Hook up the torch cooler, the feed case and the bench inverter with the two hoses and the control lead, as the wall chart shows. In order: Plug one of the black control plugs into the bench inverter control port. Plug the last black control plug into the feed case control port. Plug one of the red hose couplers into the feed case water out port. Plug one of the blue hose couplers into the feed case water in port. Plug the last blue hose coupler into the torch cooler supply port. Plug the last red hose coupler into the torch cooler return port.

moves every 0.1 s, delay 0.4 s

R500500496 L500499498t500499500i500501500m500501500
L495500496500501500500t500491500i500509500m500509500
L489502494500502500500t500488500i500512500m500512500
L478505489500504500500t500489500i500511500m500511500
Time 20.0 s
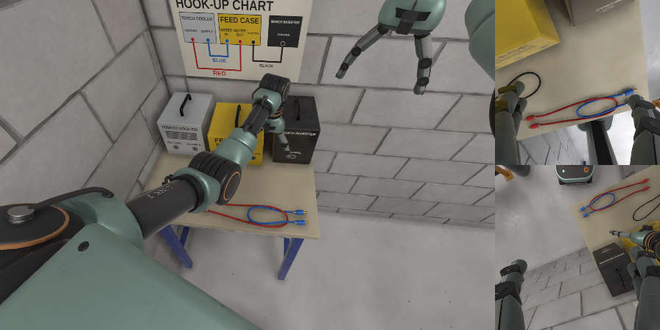C549 R568557357500600500412500547126t500425646i512574647m488574647e561518279 L520642391500600500588500453126t500575645i512426647m488426647e483595321

L466508485501506500500t500492500i500511500m500511500
L457512482501507500500t500493500i500511500m500511500
L453513480500509500500t500494500i500511500m500511500
L449514478499510500500t500494500i500511500m500511500
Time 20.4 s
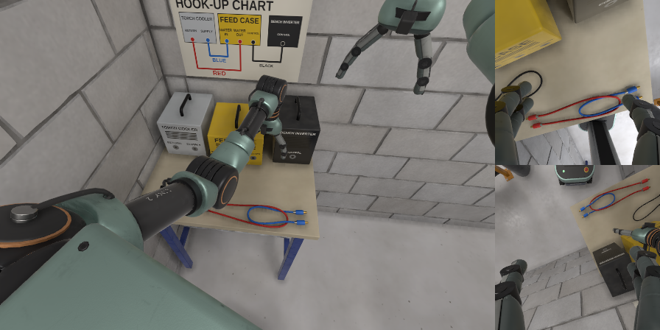C549 R568557357500600500412500547126t500425646i512574647m488574647e561519279 L517643390500600500587500451112t500565646i512436647m488436647e481597320

L449514478499509500500t500494500i500511500m500511500
L449513477499509501500t500493500i500511500m500511500
L449511476498510502500t500492500i500511500m500511500
L448511475497510502500t500491500i500512500m500512500
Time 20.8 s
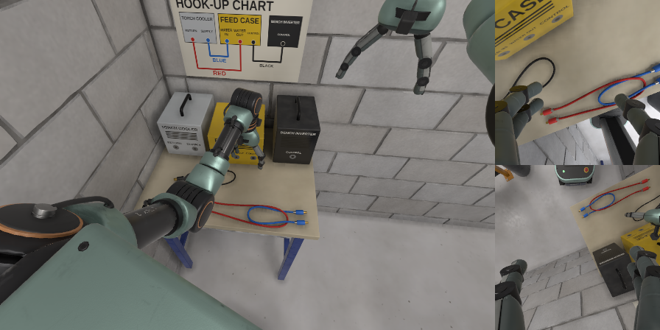C549 R568557357500600499412500547126t500425646i512574647m488574647e561519280 L498649382500600501580500440090t500556646i512449647m488449647e467611313

L448510476497510503500t500491500i500512500m500512500
L449510477497509504500t500491500i500512500m500512500
L451510478496509504500t500490500i500507500m500507500
L453509478496509505500t500488500i500506500m500506500
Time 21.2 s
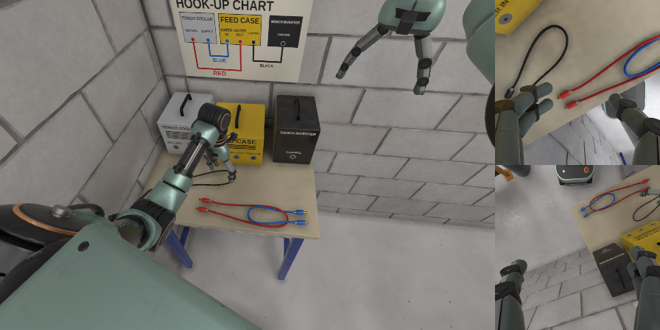C549 R568557357500600499412500547126t500425646i512574647m488574647e561519280 L478654374499600500572500431072t500549646i512461647m488461647e445618305

L460507480497508505500t500488500i500504500m500504500
L469504484497505504500t500494499i500502499m500502499
L478502489498504502500t500491497i500508498m500508498
L489501494499502501500t500495500i500501500m500501500
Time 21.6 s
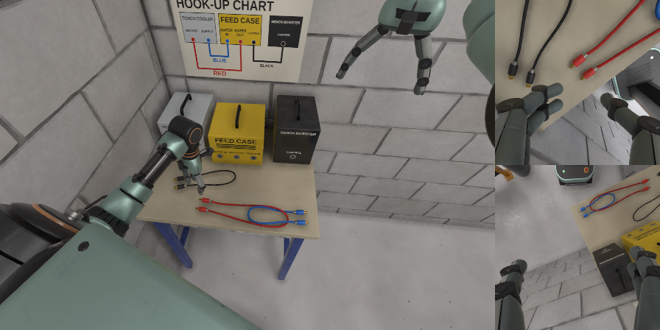C549 R568557357500600499412500547126t500425646i512574647m488574647e562519280 L453660363493600495559500420045t500536646i512474647m488474647e420615298

Lt500491498i500506499m500506499
L500499498t500483494i500512496m500512496
Lt500501501i500498501m500498501
hold
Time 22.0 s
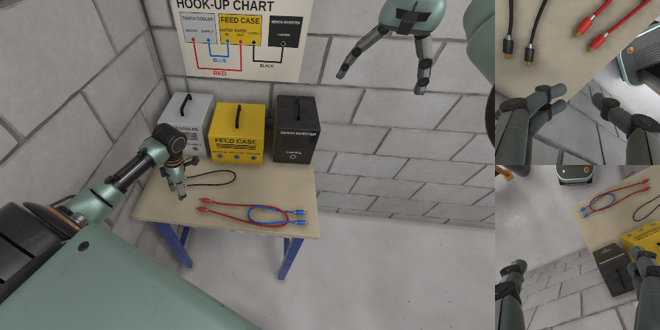C549 R569557357500600500412500547126t500425646i512574647m488574647e562519280 L441662357488599493553500415031t500527645i512478646m488478646e406608294

hold
hold
L500498497t500501500i500498500m500498500
hold
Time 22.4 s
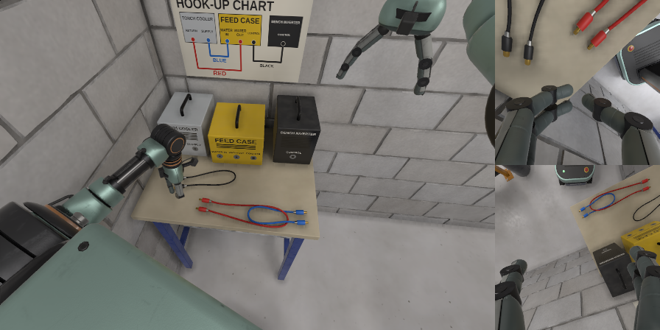C549 R569557357500600499412500547126t500425646i512574647m488574647e562519280 L440662357487599492553500415016t500517643i512484645m488484645e404608294

L500498498
hold
hold
L497502500498506503500
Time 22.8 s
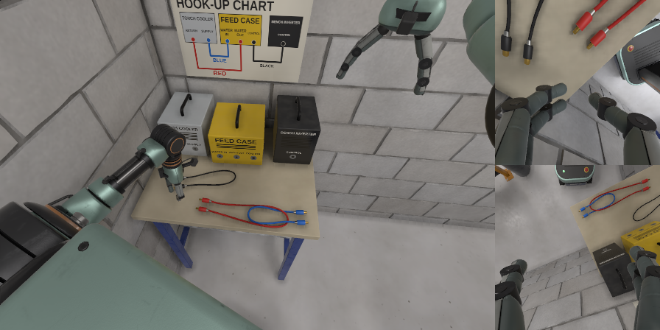C549 R569557357500600500412500547126t500425646i512574647m488574647e562519280 L440662356487599492553500415027t500523646i512479647m488479647e404608294

L494506502497513507500
L492510504496519511500
L491512506495523514500
L490513505496525516500
L489513504498525516500
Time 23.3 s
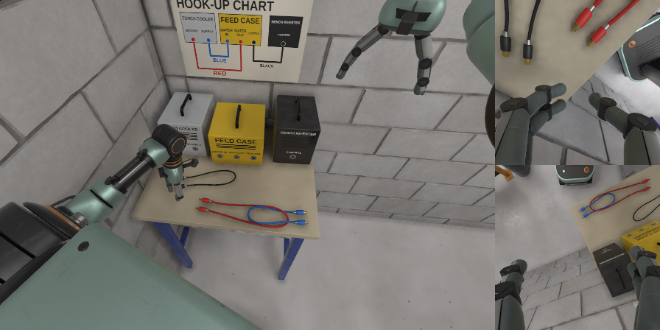C549 R569557357500600500412500547126t500425646i512574647m488574647e562519280 L439663357483598491547500412028t500523645i512478647m488478647e406608294

L491510503499520513500
L493507501500515510500
L496502500500508505500
hold
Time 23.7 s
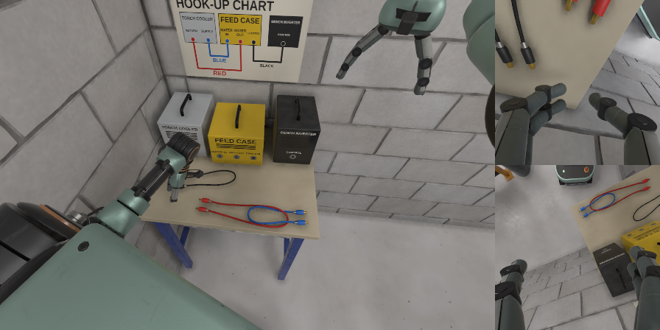C549 R569557357500600499412500547126t500425646i512574647m488574647e562519280 L434668359464593493519500402028t500523645i512478647m488478647e418617293

hold
hold
hold
B505496503
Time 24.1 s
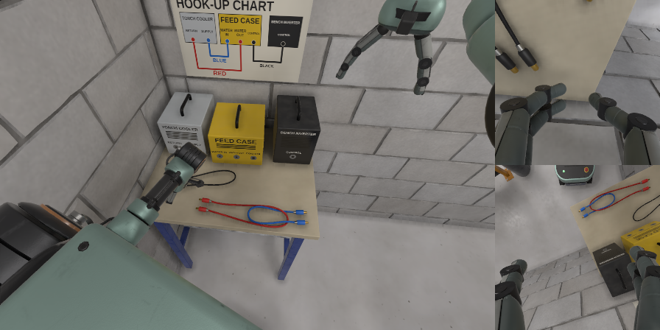C549 R568557357500600500412500547126t500425646i512574647m488574647e561519280 L431671361450587502496499400028t500523645i512478647m488478647e423621289

B513488507
B521479512
B529471517
B536466521
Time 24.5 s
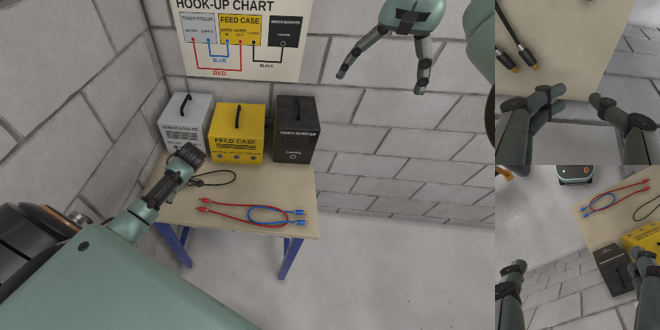C549 R568557357500600499412500547126t500425646i512574647m488574647e562519280 L431671361450587502496500400028t500523645i512478647m488478647e424621289

B542461524
B544459525
B546458526
B545459526
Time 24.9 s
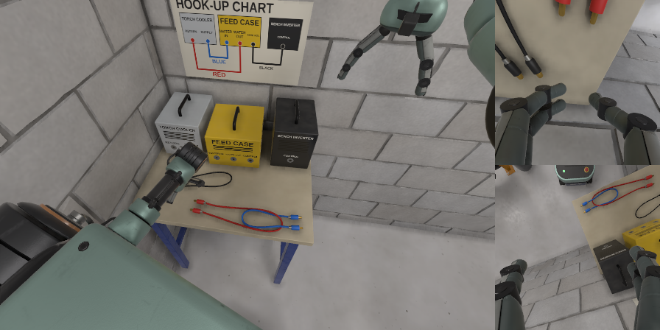C549 R570557357500600500412500547126t500425646i512574647m488574647e561519279 L432671361450587502496500400028t500523645i512478647m488478647e423622289

B543460525
B539463523
B533468520
B526475515
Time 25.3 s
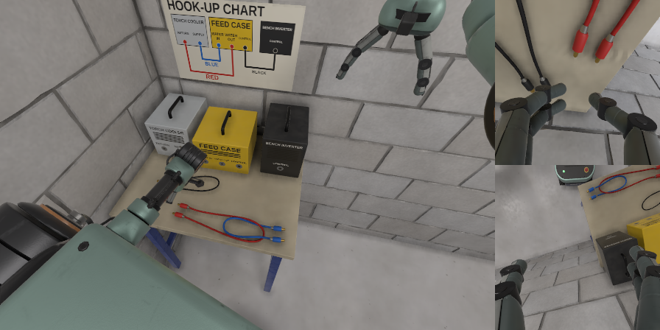C549 R568557357500600499412500547126t500425646i512574647m488574647e559519278 L431671361450587502496500400028t500523645i512478647m488478647e421621289

B519482511
B510491506
hold
hold
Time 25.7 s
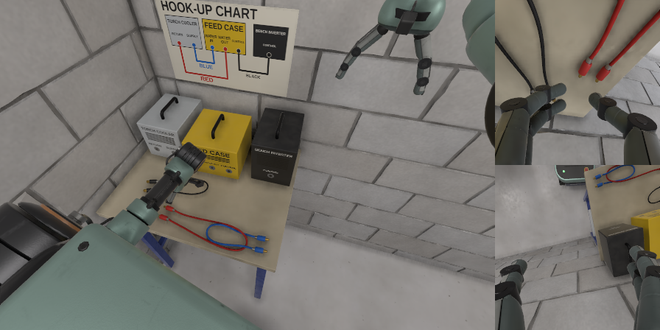C549 R568557357499600499412500547126t500425646i512574647m488574647e558519278 L430671361450587501496499400028t500523645i512478647m488478647e420621288

hold
hold
hold
hold
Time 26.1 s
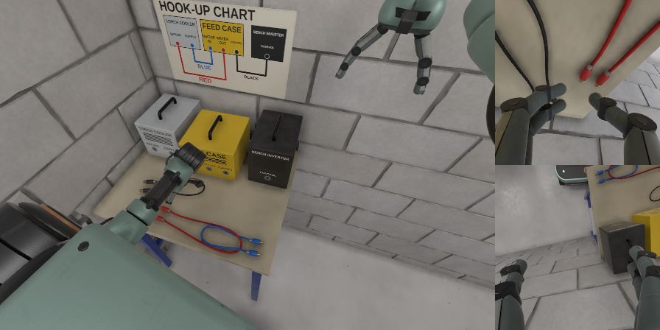C549 R568557356499600499412500547126t500425646i512574647m488574647e561518279 L430671360450587502496500400028t500523645i512478647m488478647e422621288

L501499499
hold
hold
hold
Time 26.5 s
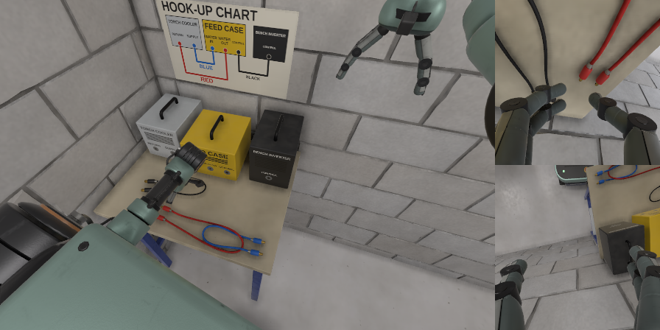C549 R569557357500600500412500547126t500425646i512574647m488574647e562519280 L431671361450587502496500400028t500523645i512478647m488478647e424621289

L495498503501500498500
L489497509501500496500
L480496517501499494500
L471496523502499491500
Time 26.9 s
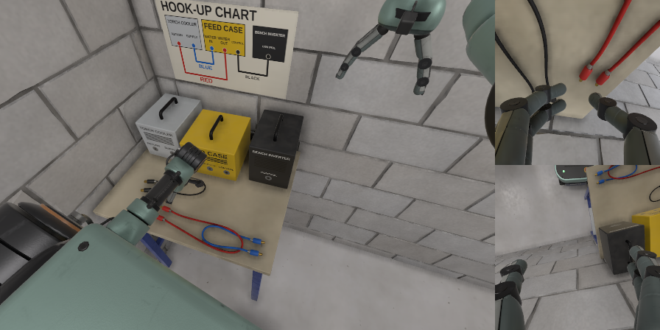C549 R568557357500600500412500547126t500425646i512574647m488574647e561519280 L431671361450587502496500400028t500523645i512478647m488478647e423621289

L464496527503499488500
L459497531503499486500
L458501533503500486500
L461506531504500487500
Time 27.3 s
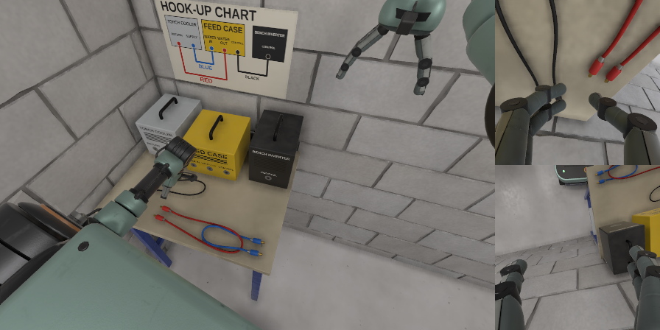C549 R568557357500600500412500547126t500425646i512574647m488574647e561519280 L424671367456590502497501400028t500523645i512478647m488478647e417617292

L468512526504500489500
L476517519503500492500
R501500496 L488518509
L496515503501500499500
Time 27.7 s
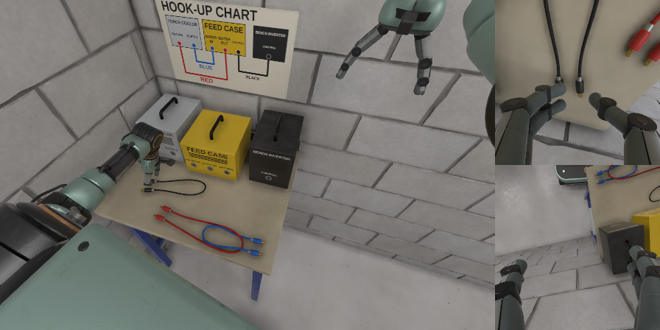C549 R569557357500600500412500547126t500425646i512574647m488574647e562519280 L407672381475597506499505400028t500523645i512478647m488478647e404604300

L500508500
hold
hold
L500498498
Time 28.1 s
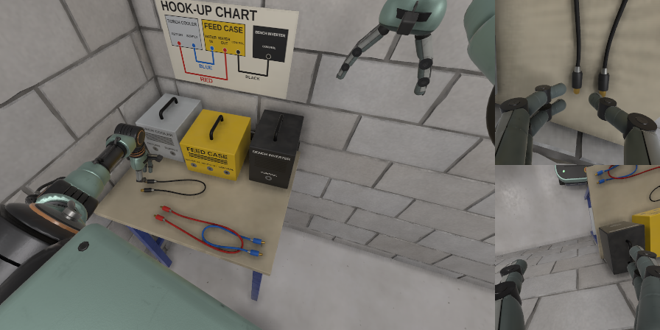C549 R569557357500600499412500547126t500425646i512574647m488574647e562519280 L398679389485599508500508400028t500523645i512478647m488478647e406601306

hold
L502501499
L506507499
L508513499
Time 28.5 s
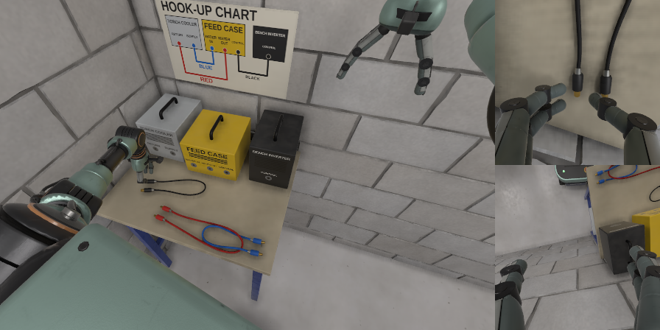C549 R569557357500600500412500547126t500425646i512574647m488574647e562519280 L398681389485598509500509400028t500523645i512478647m488478647e408602306

L506517500500499500500
L502516500
L500513500
L499508500
L500503498500500500500
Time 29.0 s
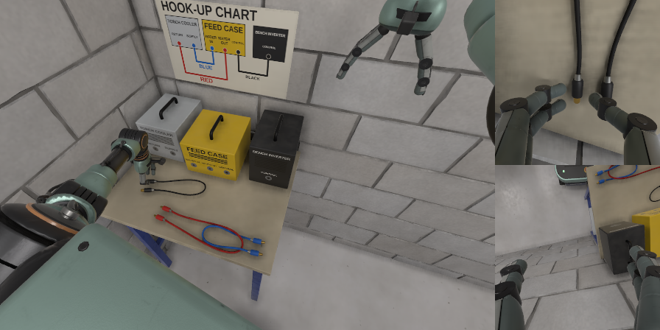C549 R569557357500600500412500547126t500425646i512574647m488574647e562519280 L400684389485599509500509400028t500523645i512478647m488478647e411604307

hold
hold
L500502499t500502501
hold
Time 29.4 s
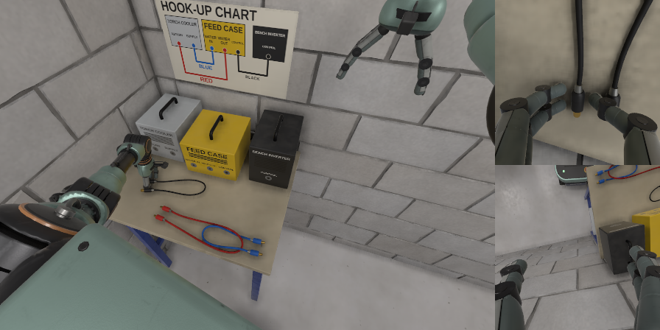C549 R569557357500600500412500547126t500425646i512574647m488574647e561519280 L400690390485599508501509400028t500523645i512478647m488478647e416604310

hold
Lt500497501i500505500m500505500
hold
Lt500496501i500505500m500505500
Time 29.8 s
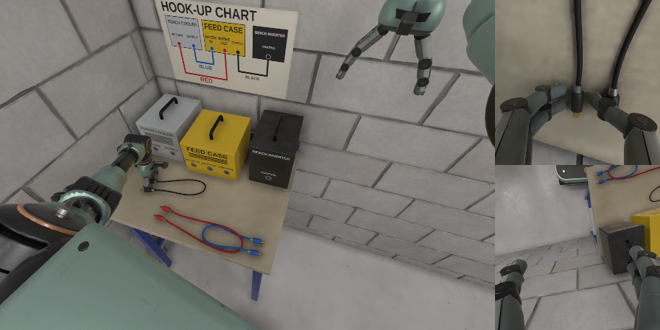C549 R568557357500600500412500547126t500425646i512574647m488574647e561519280 L400690390485599508501508400027t500522645i512478647m488478647e416604311

Lt500495500i500506500m500506500
Lt500495500i500506500m500506500
Lt500495500i500506500m500506500
Lt500501500i500506499m500501499
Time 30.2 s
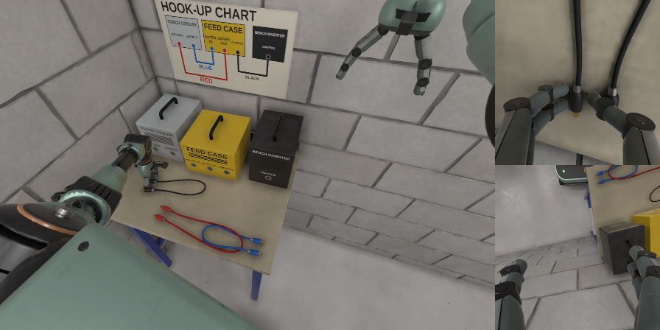C549 R568557357500600500412500547126t500425646i512574647m488574647e561519280 L400690390485599508501508400023t500521645i512481647m488481647e416604312

Lt500494498i500505498m500505498
Lt500483492i500512494m500513494
Lt500473487i500519491m500520491
Lt500472486i500521490m500521490
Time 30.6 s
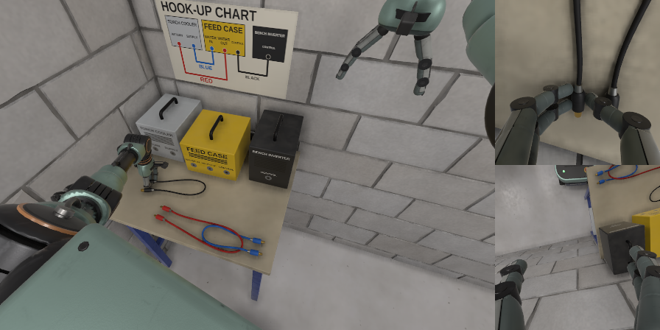C549 R568557357500600500412500547126t500425646i512574647m488574647e561519280 L400690390485599508501508400014t500517646i512487647m488486647e416604312

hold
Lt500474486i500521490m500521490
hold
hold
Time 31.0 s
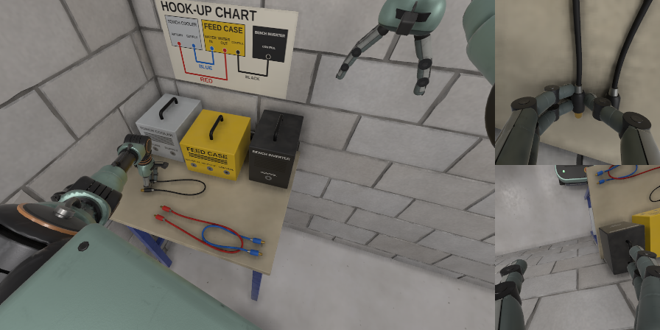C549 R568557357500600500412500547126t500425646i512574647m488574647e561519280 L400690390485599508501508400010t500516644i512488646m488488646e416604311

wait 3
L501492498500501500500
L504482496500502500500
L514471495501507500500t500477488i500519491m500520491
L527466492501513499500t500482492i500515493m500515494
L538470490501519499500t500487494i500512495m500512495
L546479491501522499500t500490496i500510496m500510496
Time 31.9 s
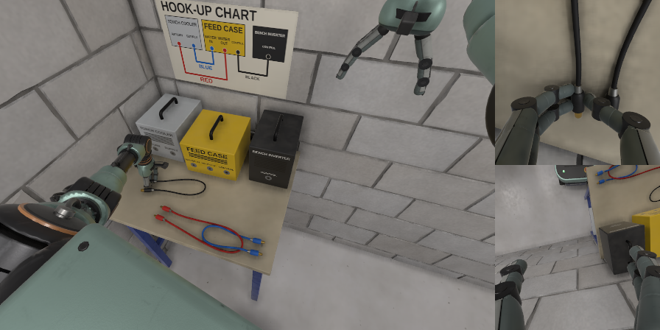C549 R569557357500600500412500547126t500425646i512574647m488574647e562519280 L400690390485599508501508400010t500515644i512488646m488488646e415605310

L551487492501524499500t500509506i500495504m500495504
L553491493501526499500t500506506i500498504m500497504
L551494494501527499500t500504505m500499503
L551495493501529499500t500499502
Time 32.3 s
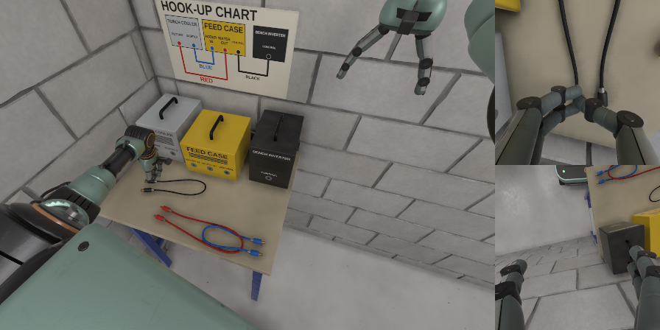C549 R569557357500600499412500547126t500425646i512574647m488574647e562519280 L411677388488598512482510402000t500503639i512498642m488497643e407604303

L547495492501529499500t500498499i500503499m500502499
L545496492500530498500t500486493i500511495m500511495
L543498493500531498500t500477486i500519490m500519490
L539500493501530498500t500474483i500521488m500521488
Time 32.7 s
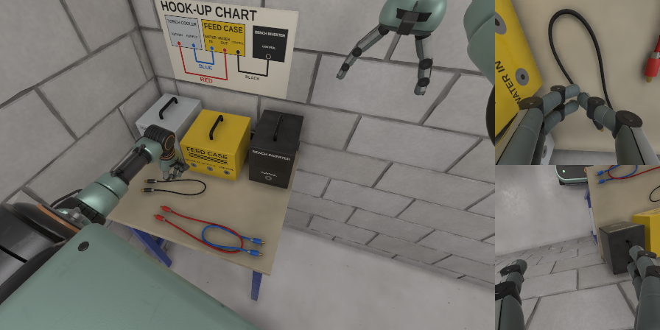C549 R569557357500600499412500547126t500425646i512574647m488574647e562519280 L434673385495598518446512417000t500508645i512495647m488495647e411609299

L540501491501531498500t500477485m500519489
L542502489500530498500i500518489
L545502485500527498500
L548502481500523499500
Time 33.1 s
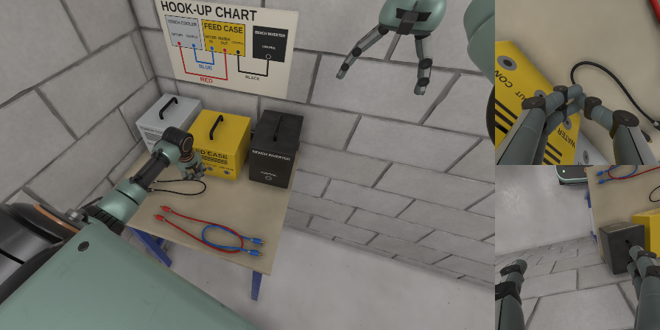C549 R569557357500600500412500547126t500425646i512574647m488574647e562519280 L454672383505598518415514449000t500504644i512499645m488499645e419615298

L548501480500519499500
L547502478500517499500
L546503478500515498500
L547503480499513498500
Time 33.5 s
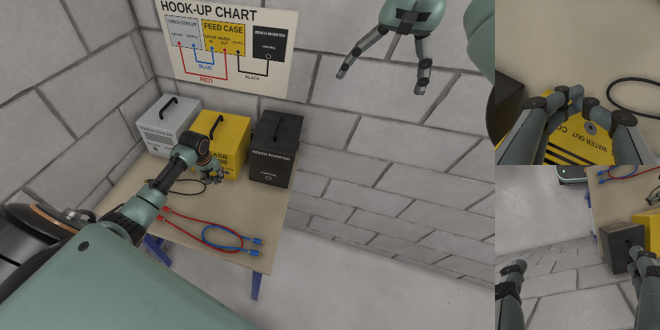C549 R568557357500600499412500547126t500425646i512574647m488574647e562519280 L473674378516598514402517492000t500502643i512500645m488500645e431620297

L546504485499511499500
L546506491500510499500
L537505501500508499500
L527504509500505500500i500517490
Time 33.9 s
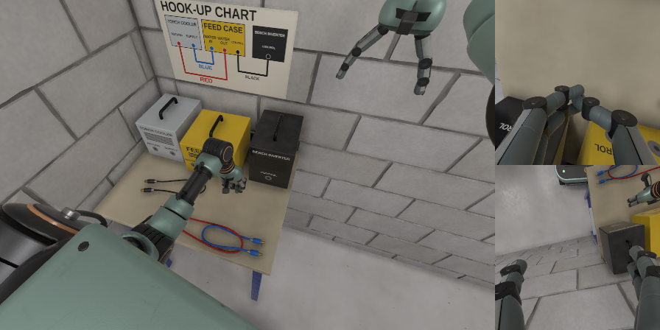C549 R568557357500600499412500547126t500425646i512574647m488574647e561519280 L494675369521597509404519519000t500502643i512500645m488500645e446625292

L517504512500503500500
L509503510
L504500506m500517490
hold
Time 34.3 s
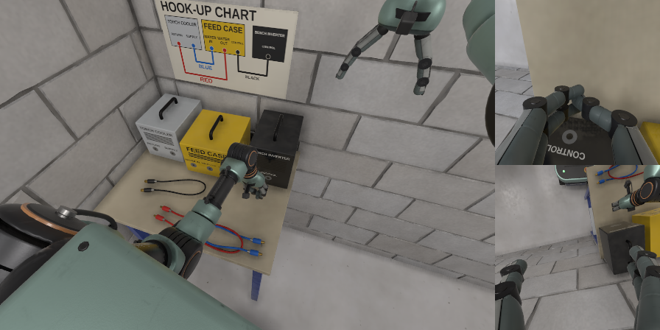C549 R568557357500600500412500547126t500425646i512574647m488574647e561519280 L511678365523597505407521532000t500502643i512500645m488500645e462625292

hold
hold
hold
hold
